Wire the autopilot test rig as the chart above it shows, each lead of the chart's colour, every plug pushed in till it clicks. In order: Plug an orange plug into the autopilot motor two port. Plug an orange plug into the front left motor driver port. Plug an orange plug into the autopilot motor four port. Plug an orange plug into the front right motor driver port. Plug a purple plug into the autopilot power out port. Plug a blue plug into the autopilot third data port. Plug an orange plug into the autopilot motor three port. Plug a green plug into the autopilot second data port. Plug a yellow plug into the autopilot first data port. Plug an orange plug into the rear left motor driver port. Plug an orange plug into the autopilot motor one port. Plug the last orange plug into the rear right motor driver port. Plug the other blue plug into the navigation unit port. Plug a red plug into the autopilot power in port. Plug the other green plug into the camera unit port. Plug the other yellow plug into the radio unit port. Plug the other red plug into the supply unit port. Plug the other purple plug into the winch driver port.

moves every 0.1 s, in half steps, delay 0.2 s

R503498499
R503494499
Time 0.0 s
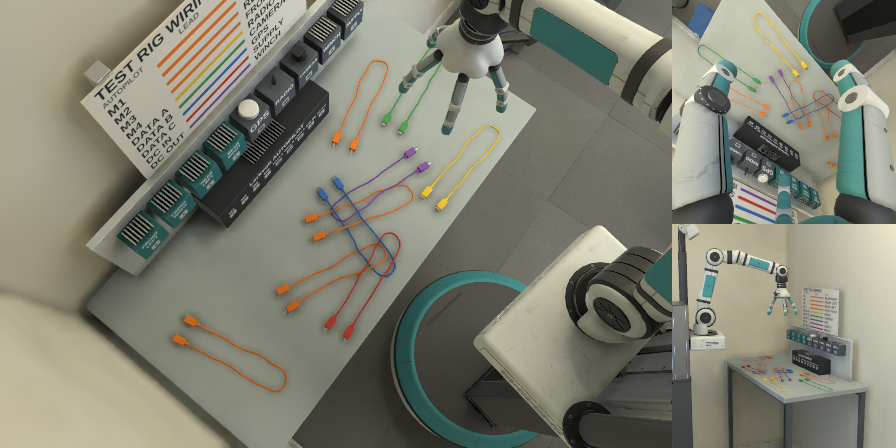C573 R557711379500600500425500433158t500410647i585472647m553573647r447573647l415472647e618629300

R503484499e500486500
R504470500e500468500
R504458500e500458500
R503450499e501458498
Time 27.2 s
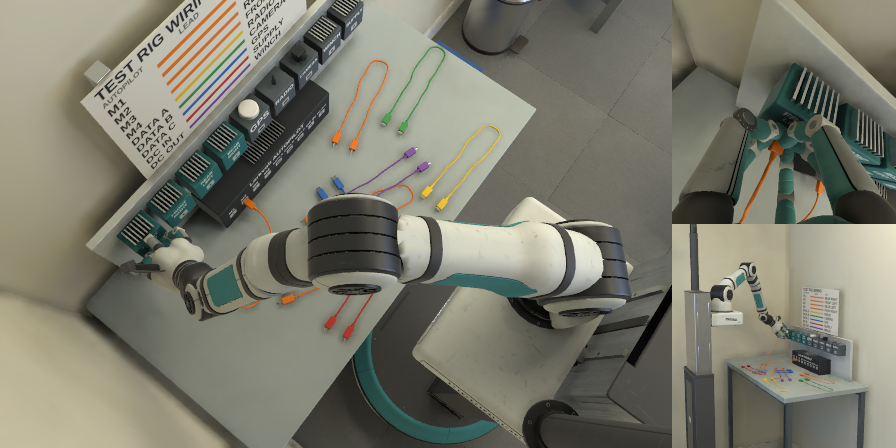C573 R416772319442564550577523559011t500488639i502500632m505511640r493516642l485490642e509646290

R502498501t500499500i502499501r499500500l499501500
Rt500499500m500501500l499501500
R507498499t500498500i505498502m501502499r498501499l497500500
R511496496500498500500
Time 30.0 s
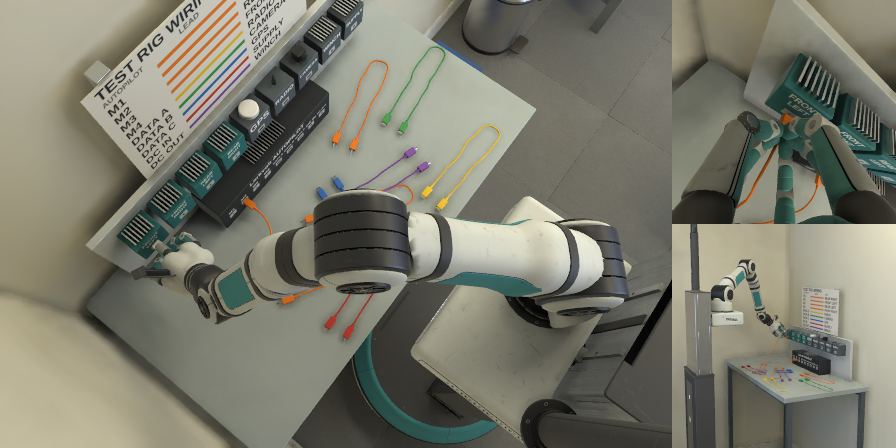C573 R421770316440566546574523563006t500489643i508497641m506508642r495510643l489494643e511642289

Rr493506505l492500505
Rr495505503l491500504
R501500503t500498501r498502501l494500503
Rt500502500i500500501m499499500r502498499l499501500
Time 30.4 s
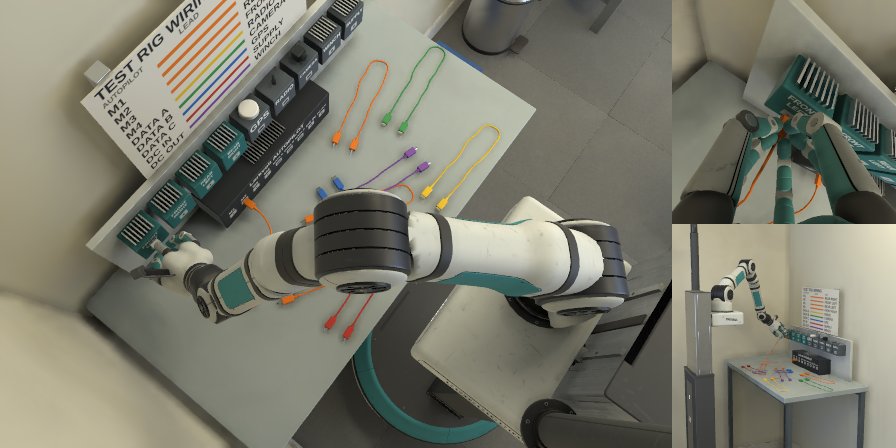C573 R421770316440566546574523563019t500482646i515495646m510513646r489515647l482494647e511642289

R504500500t500502499i499501500m498498499l505501498
R504502500t500506497i493503496m495493496r505493496l511503494
hold
R502500501m496495497l509503496
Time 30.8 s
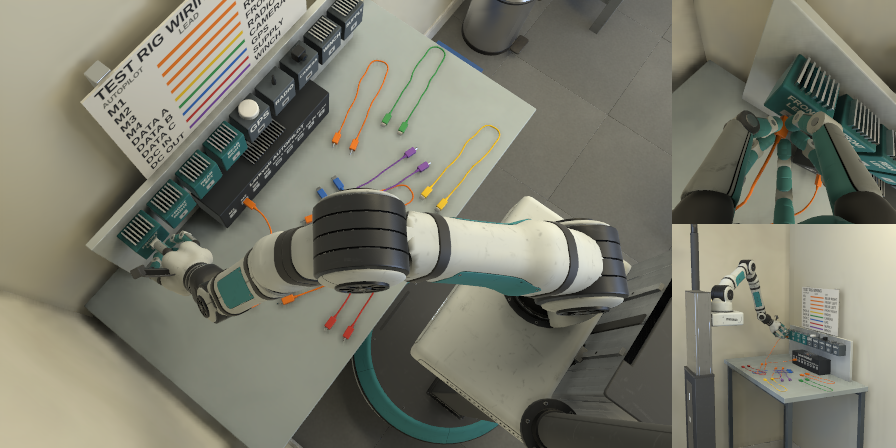C573 R421771316440566546574523563015t500485646i515495646m509512646r491513646l483494647e511642289

R498498504i497501499
R496496504
R494494508l506503497
R490494511r503494497
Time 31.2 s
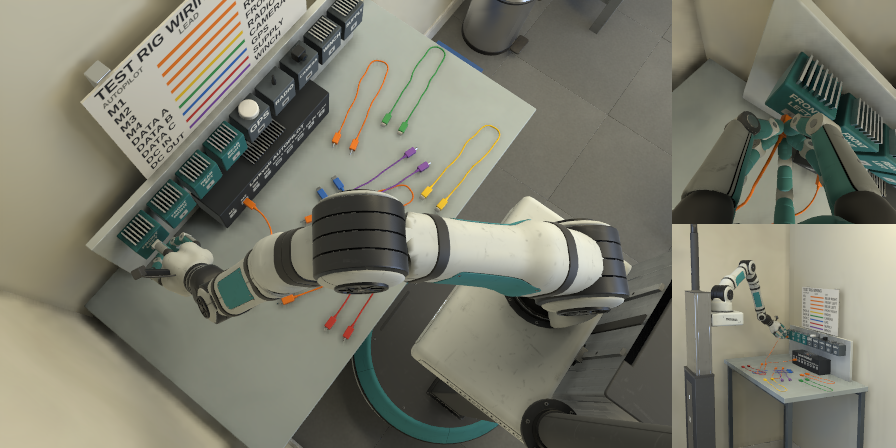C573 R420771316441566546574523563010t500487644i511496644m506509644r492513645l486495646e511643289

R487494512
R487492513
R484492514
R484492514
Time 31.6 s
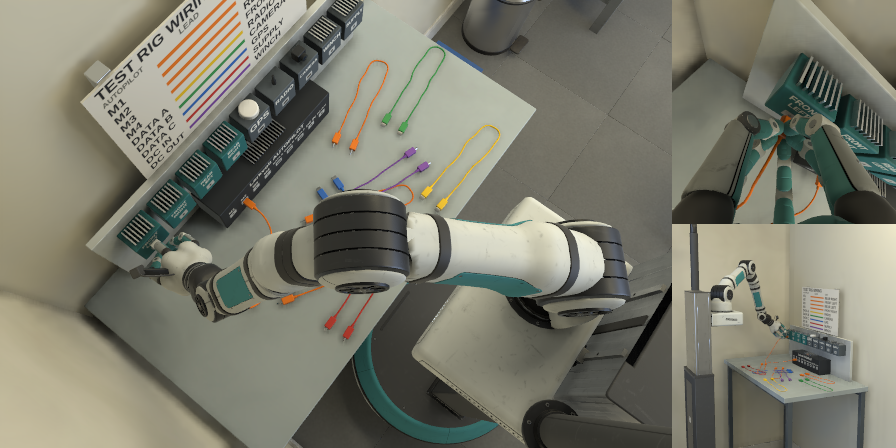C573 R420771317441566546574523563010t500487644i510496644m505509644r490513646l485495646e511643290

hold
R489494513
Rm500498499
hold
R490494511t500501500i499501499
R496494507t500497501i503499500m503502500r502498498l502501498
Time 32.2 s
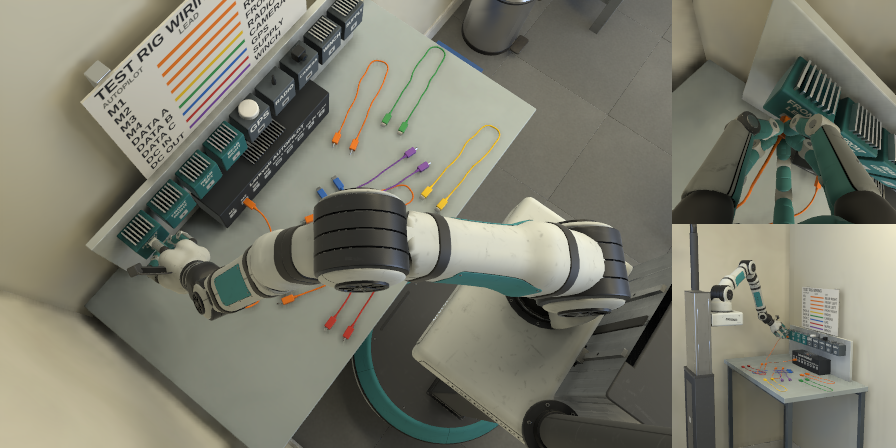C573 R419771317441567546574523563010t500487644i510496644m505509644r490513646l484495646e511643290

R501496503t500489502i512497502m508510502r497506500l494498500
R504496500t500484502i517495503m512515503r493511501l488497500
R508496497t500486502i515495503r492511501l488496501
R512496495r494508501l490497501
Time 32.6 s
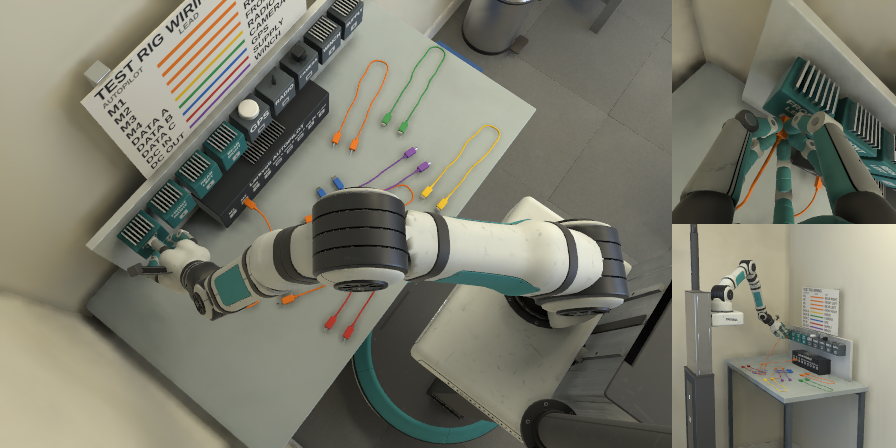C573 R419770317441566546574523563025t500478646i519494645m511516645r488517646l480493646e511642290

R515496492l495499500
R517496488t500499500l499500500
R521496486t500499500i501500500m501501500l499500500
R526492484i501500500m501501500
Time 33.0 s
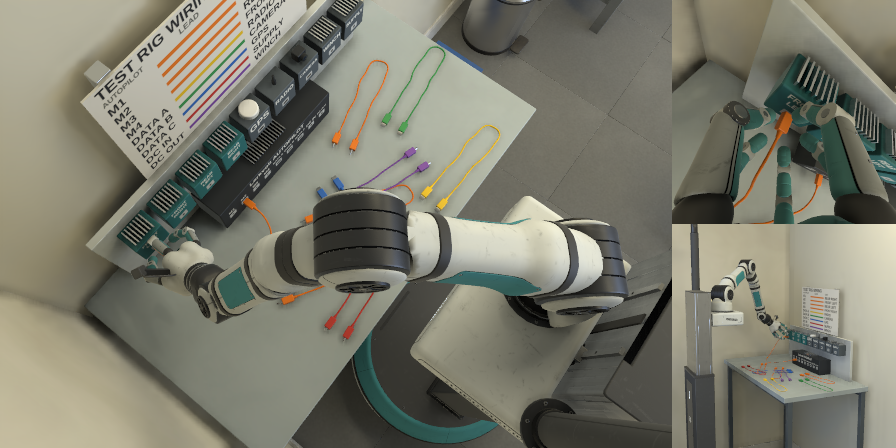C573 R422770316440566546574523563044t500470647i528491647m517524647r482525647l471491646e512641289

R530488481
R537480480500498500500i501500500
R541474480502492501500t500499500i501500500m501501500r500501500
R543470495502484501500t500496500i503499500m502503500r498503500l497499500
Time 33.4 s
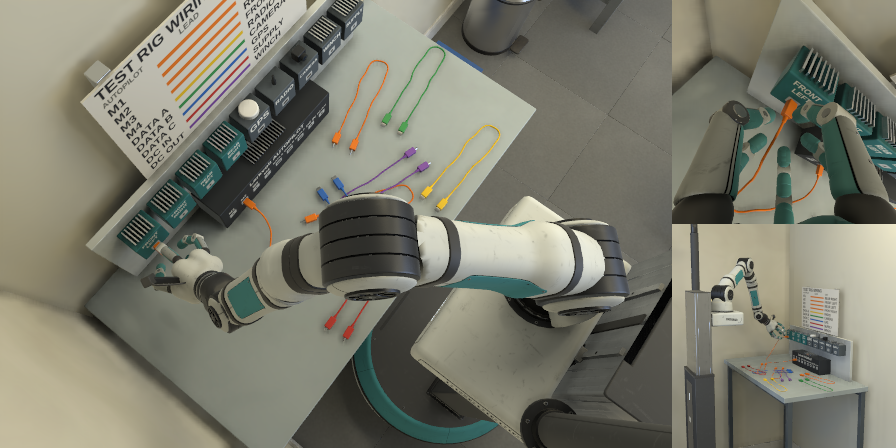C573 R428768311440565546574524563045t500470647i529491647m518525647r482525647l471491646e514637286

R543472513502478501500i503499500
R543482526502474501500
R542490532501470498500
R543498535500468496500
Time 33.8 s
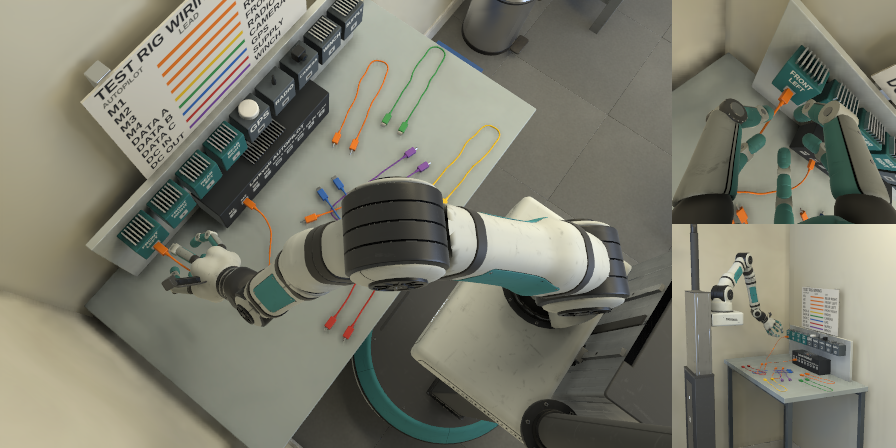C573 R437763312433564537563523574052t500466647i532490647m520527647r480527647l468490646e520629290

R546504537500468496500
R548508538500468496500
R551510541500468496500
R553512547502468496500
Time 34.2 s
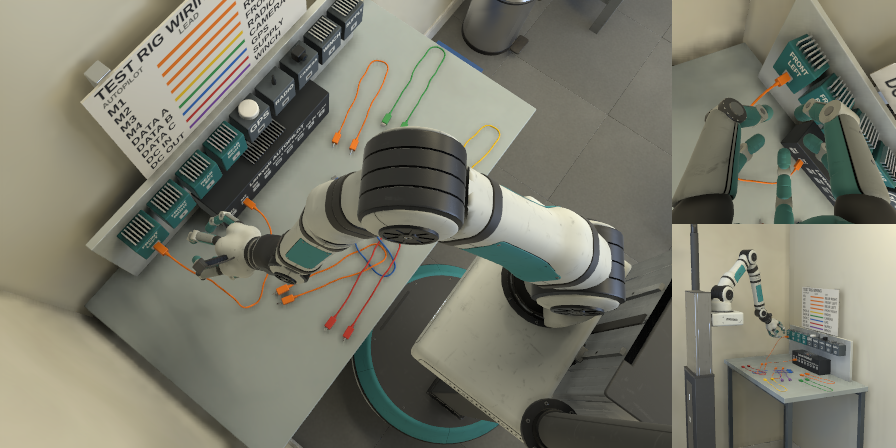C573 R446763320428567520544521587052t500466647i532490647m520528647r480528647l468490646e524625302

R555514550501468498500
R558516554500466500500
R560516555502466501500
R563516554501466503500
